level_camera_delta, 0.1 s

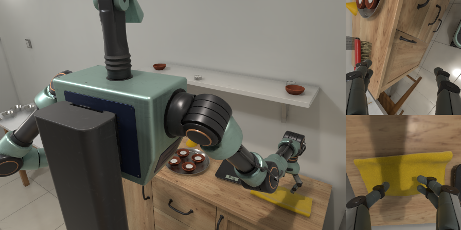R 469 767 868, 0 100 1, -80 0 60, 58, tips 0 -38 145, 12 37 146, -12 37 146. L -286 770 1022, 30 81 50, -25 57 -78, 126, tips 0 75 146, 12 -74 146, -12 -74 146. Base. Camera 834, -1 43 91, 100 2 0

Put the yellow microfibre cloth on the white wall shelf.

R501501501499498500501t500500500i500501500m500501500 L496502498500500500500t500499500i500499500m500501500 B500500500
